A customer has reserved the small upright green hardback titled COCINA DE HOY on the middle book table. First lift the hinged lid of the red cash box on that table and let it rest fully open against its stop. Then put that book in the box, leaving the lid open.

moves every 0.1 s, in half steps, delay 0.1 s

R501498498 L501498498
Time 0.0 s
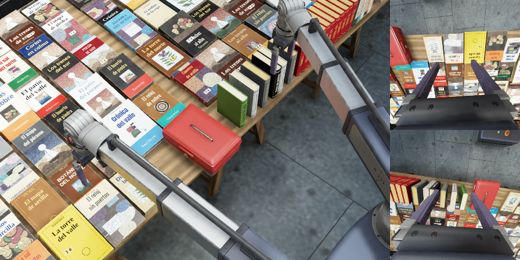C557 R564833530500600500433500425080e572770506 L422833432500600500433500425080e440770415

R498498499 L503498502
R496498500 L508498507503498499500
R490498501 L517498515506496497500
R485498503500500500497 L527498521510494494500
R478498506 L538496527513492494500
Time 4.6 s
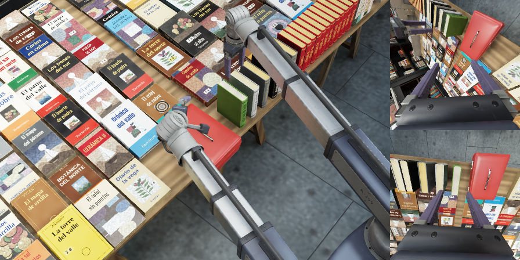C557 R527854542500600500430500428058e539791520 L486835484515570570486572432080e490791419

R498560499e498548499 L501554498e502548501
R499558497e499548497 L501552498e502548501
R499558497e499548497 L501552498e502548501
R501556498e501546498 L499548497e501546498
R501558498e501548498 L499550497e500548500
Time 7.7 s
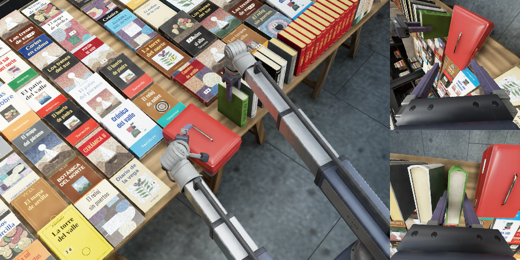C557 R527891542500600500430500429031e539828519 L486871484515568571486573433080e490828418

R499460497e500468500 L501464498e502468501
L499478497
hold
hold
R501496498
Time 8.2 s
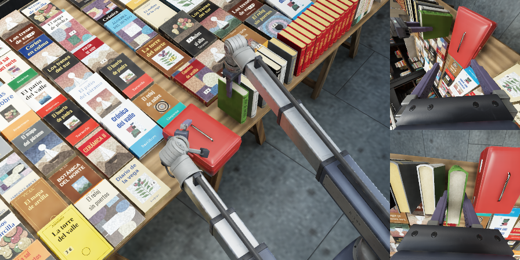C557 R527885542500600500430500429031e538822519 L486865484515569571486573433080e490822418

hold
hold
R507496492502500501500
R514496485503500502500
R526494471506500506500
R538494459508500510500
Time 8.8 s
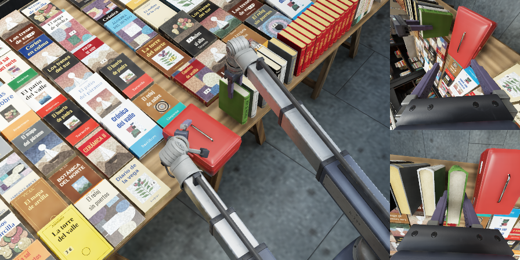C557 R528885540499600501430500429031e540822518 L486865484515569571486573433080e490822419

R550492446514500515500
R554488439519500518500
R549484443524500523500
R542478455524500526500
R535474465524500526500
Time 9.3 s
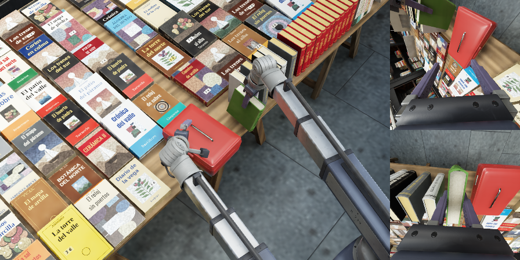C557 R540883527483597517430500429031e559822496 L486865484515569571486573433080e490822419

R527470470525500524500
R520464477525500524500
R517460482526500527500
R515454486526500527500
R511452485524500526500
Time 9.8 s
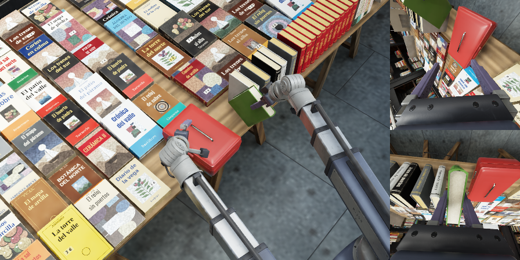C557 R546875522462585537430500429031e577822476 L486865484515569571486573433080e490822418

R506446490526500527500
R503442495526500527500
R502438501526502527500
R500436504524502526500
R498432508523504528500
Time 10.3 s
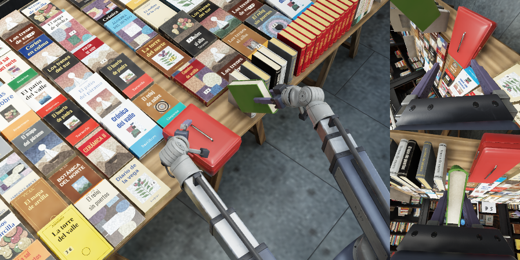C557 R547862521445564554430499429031e588822463 L486865484515569571486573433080e490822419

R497430510521506531500
R499428509519506532500
R503428506518506533500
R514434504511508532500
R522440501506512534500
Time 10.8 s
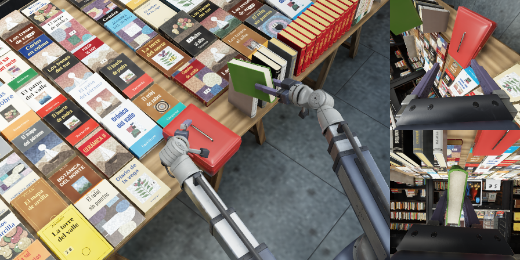C557 R547846523434538565428492432031e594822458 L486865484515569571486573433080e490822419

R529450506499514534500
R533462510492514533500
R536470514489514531500
R535474516486514531500
R536476518486514531500
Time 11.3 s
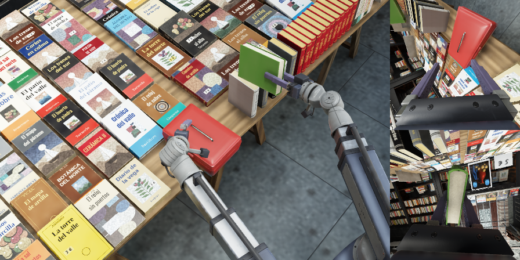C557 R555837526434523572425468442031e600822456 L486865484515569571486573433080e490822418

R536478518486514531500
R536478518486514531500
R534478517488514532500
R535478520488514532500
R536480521488512532500
